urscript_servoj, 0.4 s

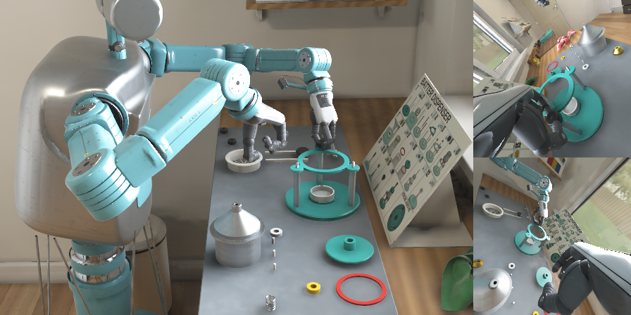R joints 121 78 -79 120 105 -76 5, 450 -291 273, 0 0 -100, 77 64 0, 13, tips 17 27 106, 17 67 108, 6 43 74. L joints 91 26 -69 78 91 -69 -25, 600 61 126, 0 0 -100, -30 95 0, 8, tips 22 -31 107, 18 -64 108, 6 -43 64. Torso joints 200. Base. Camera 436 -1474 865, -3 89 -45, 100 2 -3
servoj([2.1203, 1.3696, -1.3730, 2.0883, 1.8381, -1.3321, 0.0926]) # right
rq_move(219) # right
set_thumb([0.017, 0.027, 0.106]) # right
set_index([0.017, 0.067, 0.108]) # right
set_middle([0.006, 0.043, 0.074]) # right
servoj([1.5898, 0.4588, -1.2065, 1.3636, 1.5895, -1.2021, -0.4420]) # left
rq_move(235) # left
set_thumb([0.022, -0.031, 0.107]) # left
set_index([0.018, -0.064, 0.108]) # left
set_middle([0.006, -0.043, 0.064]) # left
set_torso([0.200])
set_base([0.000, 0.000, 0.0000])

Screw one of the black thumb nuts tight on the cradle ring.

servoj([2.1190, 1.3691, -1.3739, 2.0873, 1.8376, -1.3308, 0.0917]) # right
set_middle([0.006, 0.044, 0.074]) # right
servoj([1.6044, 0.4535, -1.2262, 1.3449, 1.6227, -1.1959, -0.4778]) # left
rq_move(229) # left
set_thumb([0.022, -0.029, 0.107]) # left
set_index([0.018, -0.065, 0.108]) # left
set_middle([0.006, -0.043, 0.065]) # left
set_base([0.000, 0.000, -0.0002])
